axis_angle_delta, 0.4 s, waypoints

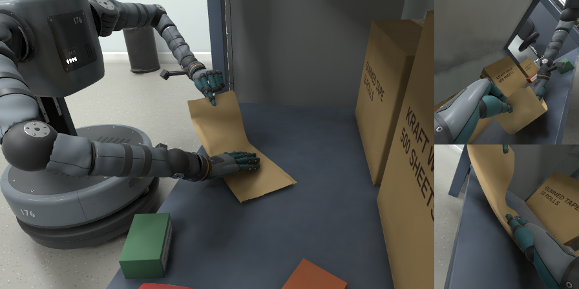R 481 -12 185, 13 25 -96, 49 83 28, 32, tips 56 103 75, 26 145 96, 5 156 99, -17 146 96, -40 122 87. L 401 157 348, 48 -53 -70, -47 52 -71, 0, tips 15 -43 126, 16 -56 127, 6 -45 64, -10 -42 56, -22 -42 51. Camera 674 -609 681, -29 81 -51, 95 29 -7

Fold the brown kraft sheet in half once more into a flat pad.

right position: -0.3 0.1 -0.6; rotation: -0.70 0.71 0.06 1.6; gripper: 2.9; thumb: 0.0 0.0 0.0; index: 0.0 -0.3 0.4; middle: 0.0 -0.3 0.3; ring: 0.0 -0.3 0.4; little: 0.0 0.1 -0.2
left position: 3.3 -3.6 3.0; rotation: 0.73 0.68 -0.08 7.9; gripper: 0.0; thumb: 0.1 -2.0 -0.7; index: 0.3 2.0 -0.7; middle: 0.0 0.0 0.0; ring: 0.0 -0.1 0.0; little: 0.0 0.0 0.0
